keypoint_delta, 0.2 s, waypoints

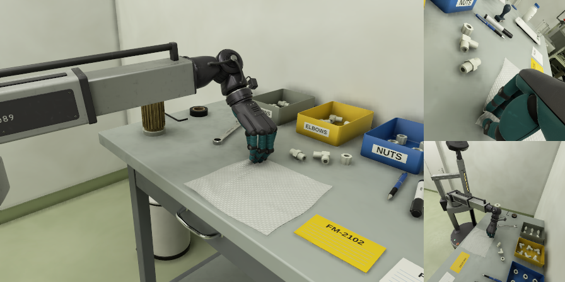R 119 371 748, 0 100 0, 67 0 -74, 10, tips 15 34 122, 21 58 122, 4 59 123, -12 57 120, -28 60 108. Camera 386, 0 41 91, 100 0 0

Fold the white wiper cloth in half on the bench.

R501502499504500495497500503t500504500i500500500m500495500r500494499l501497500
